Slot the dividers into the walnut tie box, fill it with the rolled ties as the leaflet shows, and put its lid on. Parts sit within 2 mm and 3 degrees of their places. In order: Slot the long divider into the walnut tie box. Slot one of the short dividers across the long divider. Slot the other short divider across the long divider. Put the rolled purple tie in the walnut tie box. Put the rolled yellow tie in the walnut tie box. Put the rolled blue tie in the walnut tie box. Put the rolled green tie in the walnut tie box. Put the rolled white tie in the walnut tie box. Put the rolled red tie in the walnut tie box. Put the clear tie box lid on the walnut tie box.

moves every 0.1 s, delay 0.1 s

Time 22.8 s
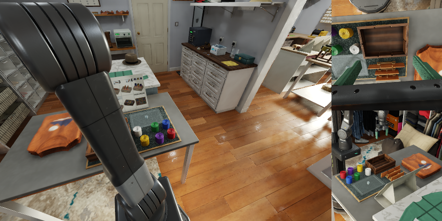C540 R410599368500600500406500465110e465515298

R499513507500492500490
R499516510500489500500
R498518512500486500492
R497521514500485500500
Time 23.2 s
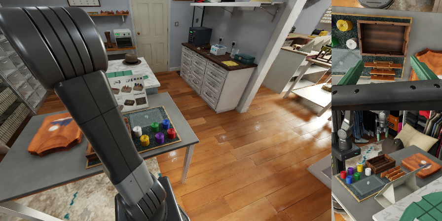C540 R409604372500600500412500452094e462516301

R498522515500484500493
R498522514500484500500
R498522514501484500494
R498521515501484500500
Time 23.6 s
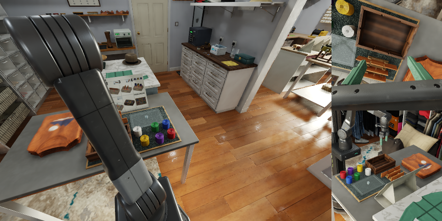C540 R408611378500600500427500432081e457518307

R498520514500484500495
R497520513500485500500
R496519512500486500496
R497517510500488501500
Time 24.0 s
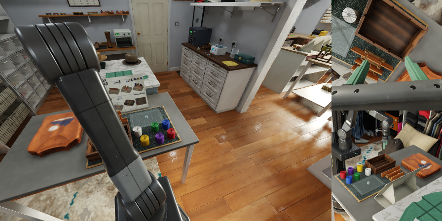C541 R407618384500600500443500418076e452521313

R499514508501490501500
R500507505501494500500
R500504502500497500500
R501502501500498500500
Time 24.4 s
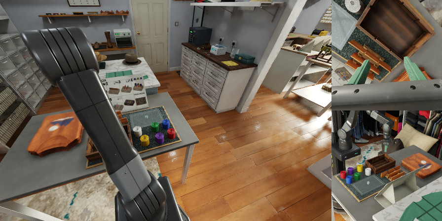C541 R405623388500600500456500410072e449524317

R501501500
hold
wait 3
R502500499
hold
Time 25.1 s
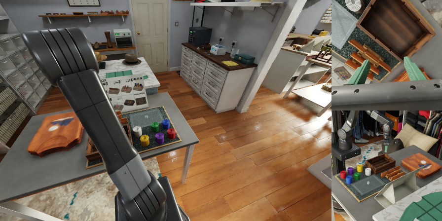C541 R405624388500600500457500410072e449524318

hold
R501501499
hold
R501501499500500500503
R501502500500499500500
R500503502500497500495
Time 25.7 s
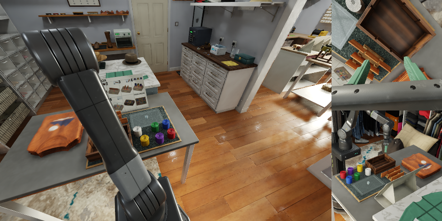C541 R406624388500600500458500409073e449524318

R499506505500495500500
R499510507500492500486
R499513510500489500500
R498515513500486500494
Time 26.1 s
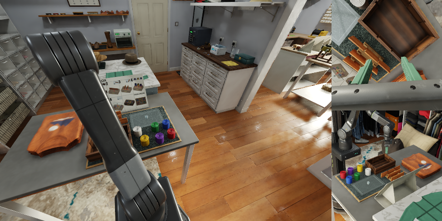C541 R405626390500600500465500406061e447526320

R498517515500485501500
R498520516500485501494
R498519516501484500500
R497519515501484500494
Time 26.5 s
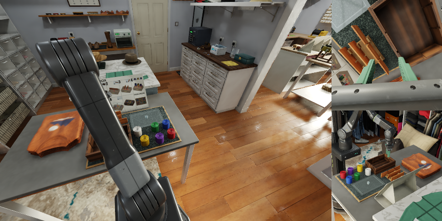C541 R404635398500600499489499401049e443530327

R496518516500484500500
R497519517500484500494
R497518516501485501500
R498517514501486501497
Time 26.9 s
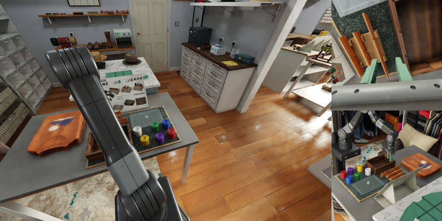C541 R402643405500600500514500401037e439537334

R498514511500488500500
R498511509500491500500
R499507507501494500500
R501505503501496500500
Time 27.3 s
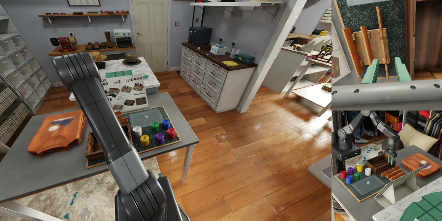C541 R401648410500600500529500404034e436542339

R501502501
R501501500500500500503
hold
hold
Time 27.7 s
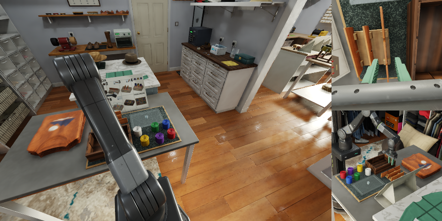C541 R401650411500600500533500405035e436543340

R501500499500500500496
hold
hold
R500503500500500501506
R500507500500500501490
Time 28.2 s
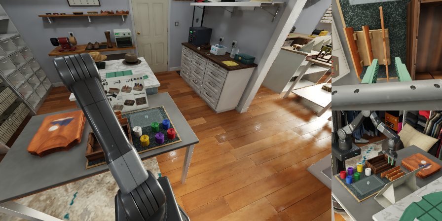C541 R401650411500600500533500406033e436543340

R500514500500500500494
R499519500500500500495
R499523500
R499524500
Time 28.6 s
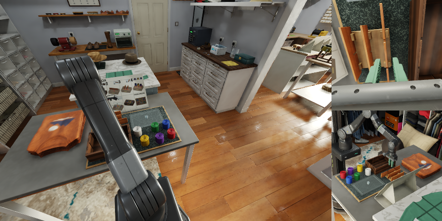C541 R400656411500600500533500406025e434545342

R500525499500500500505
R501525499
R500523500
R500520500
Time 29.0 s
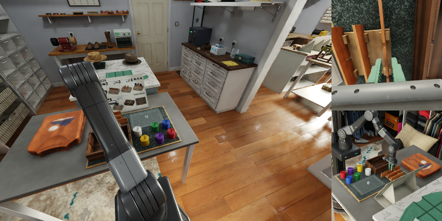C541 R400667411500600500533500406020e431550346

R500515499
R501509499
hold
hold
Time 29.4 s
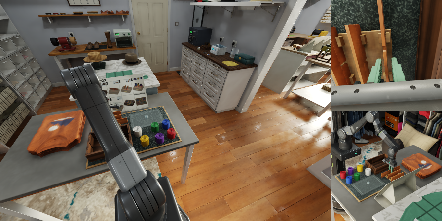C541 R399672412500600500533500406020e429554348

hold
hold
hold
R501501499500500500480
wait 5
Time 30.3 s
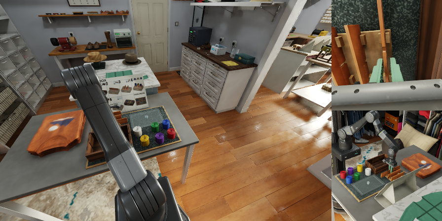C541 R399673411500600500533500406014e429554348

hold
hold
hold
hold
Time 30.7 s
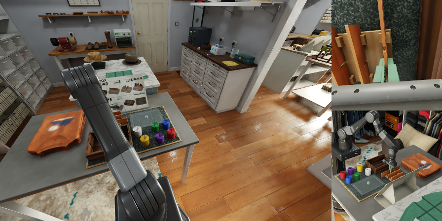C541 R399673411500600500533500406005e429554348

R501498499
R501495499
R501491500
R501487500
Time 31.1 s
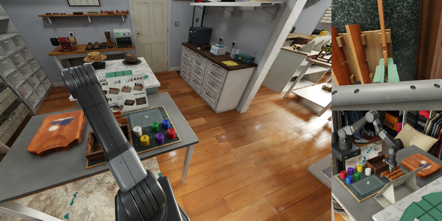C541 R399672411500600500533500406005e430553348

R501480500
R500475500
R500471500
R501468498
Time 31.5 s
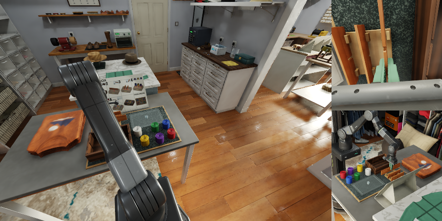C541 R399665412500600500533500406005e432549345

R504467493
R506470486
R508481476
R510493468
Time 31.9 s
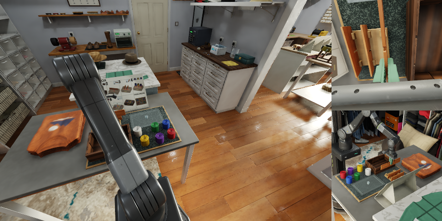C541 R400651410500600500533500405005e436541339

R511499465
R512500465500501500500
R513500466
R513500466
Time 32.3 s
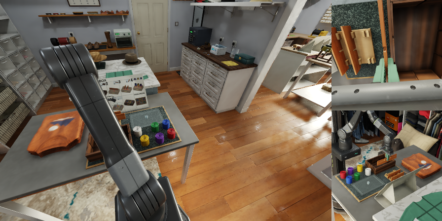C541 R405647394500600500532500405005e440533330

R512500466
R511502467
R510506472
R508510478
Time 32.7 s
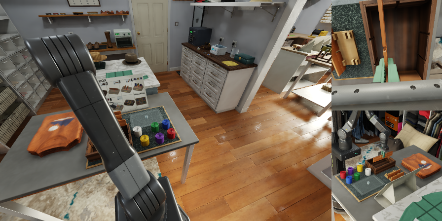C541 R409647382500600500532500405005e444527321

R506512486
R504516492
R502515497
R502511498
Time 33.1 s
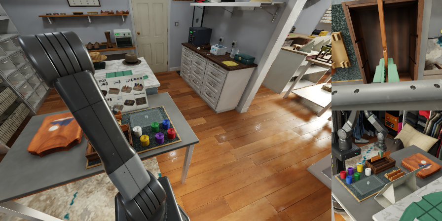C540 R412651373500600500532500405005e445526319

hold
hold
hold
hold
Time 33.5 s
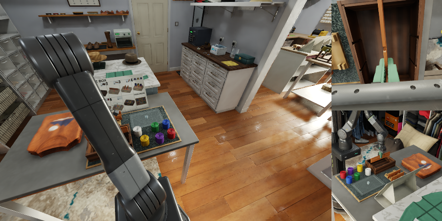C540 R412654373500600500532500405005e444527320

R501501500
hold
R500502500
R500504500
R501505500500499500500
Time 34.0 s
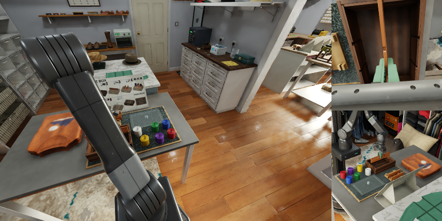C540 R413654373500600500532500405005e443527320

R501507500
R501505499
R501507498
R501505499
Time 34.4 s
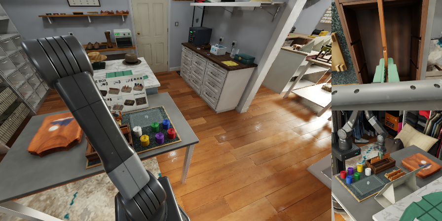C541 R413656373500600500533500406005e442528321

R501505499
R501503500
R501502500
hold
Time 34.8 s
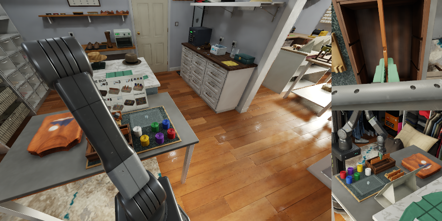C541 R413658373500600500533500406005e441529322

R501501499
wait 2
R501501500
R501503500
R501505500
R500508500
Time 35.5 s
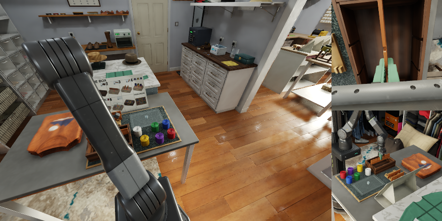C540 R413659373501600500533499405005e441529322

R501510500
R501513500
R501515500
R501516499
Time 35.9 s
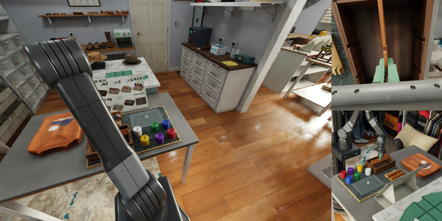C540 R413661373500600500533500405005e440530324

R501516499
R501515499
R500515499
R500514499
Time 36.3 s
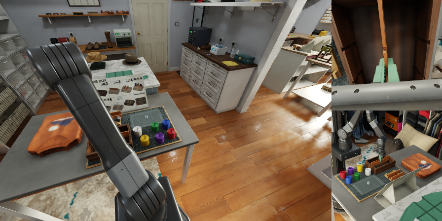C540 R413666373500600500533500405005e437533326

R501514499
R501511499
R500508500501500501500
R500506500
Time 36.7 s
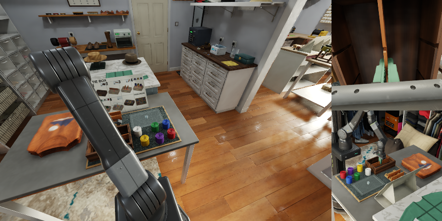C541 R413672373500600500533500405005e434536329

R501504500
R501503500
hold
hold
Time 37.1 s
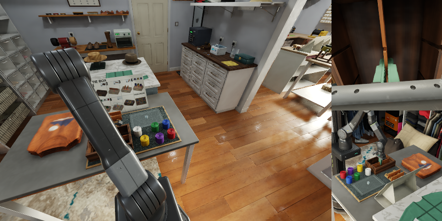C540 R412674373499600500533501405005e434537330

R501502499
R501505499
R501504499
hold
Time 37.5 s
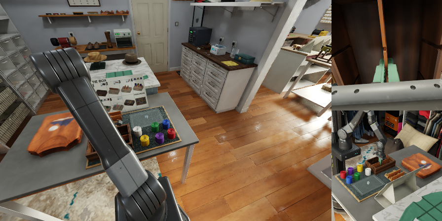C541 R413673373499600501533501405005e433537330

R501505499
hold
hold
hold
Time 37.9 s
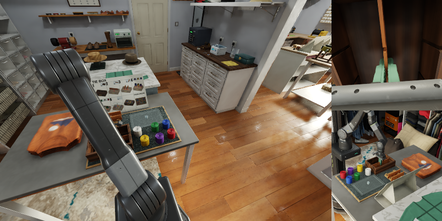C540 R412674373499600501533501406005e433537330

hold
hold
R501502499500500500517
hold
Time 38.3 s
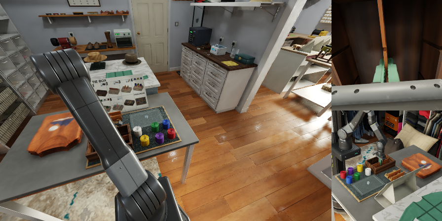C540 R413674373499600501533501406005e433537330

hold
hold
hold
hold
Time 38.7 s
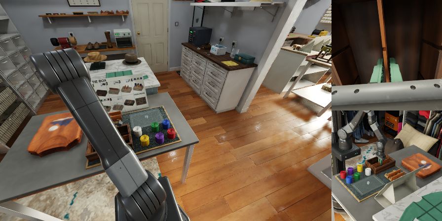C540 R413675373499600501533501406021e433537330

hold
hold
hold
R501498500
R500495500
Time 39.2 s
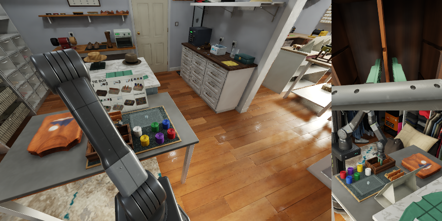C541 R413675373499600501533501406022e433537330

R500490499
R500485499
R501480499
R501475500
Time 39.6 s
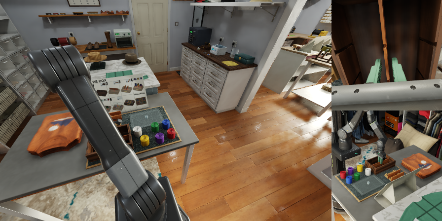C541 R412669373499600501533501406022e435535328

R500470504
R498468511
R495475523
R491485534
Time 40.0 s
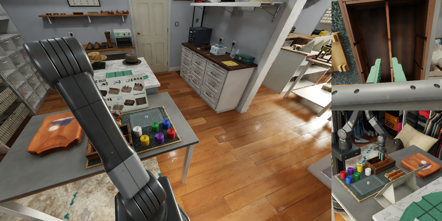C540 R412655377499600501533501406022e441529323

R490499540
R490504542
R490505542
R490504541500500500500
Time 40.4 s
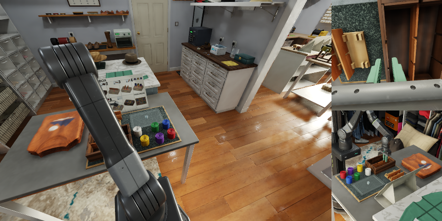C541 R407652395499600500533501406022e440533330

R491502541
R491502540
R491503539
R492506538
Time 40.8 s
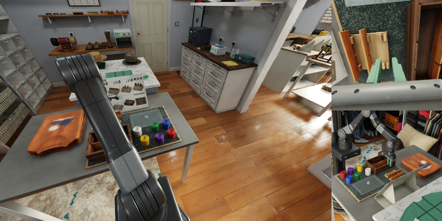C541 R403654410500600500533500406022e436543341

R494516531
R495526521
R497529510
R499527502
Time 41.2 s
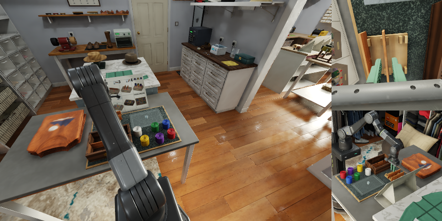C541 R399662425500600500533500405022e432555351

R500522500
R500518499
R500513499
R501507499
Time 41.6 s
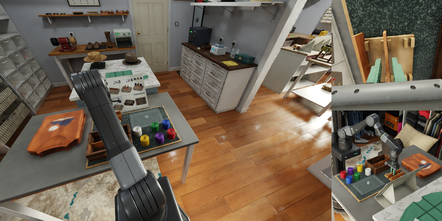C541 R399671425500600500533500406022e430560354

R501503499
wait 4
R501500499500500500478
hold
hold
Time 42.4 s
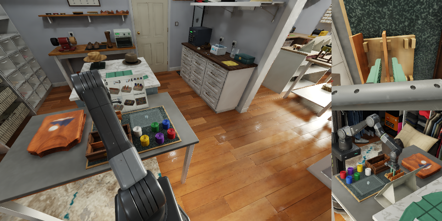C541 R399672425500600500533500406022e430561355

hold
hold
hold
hold
hold
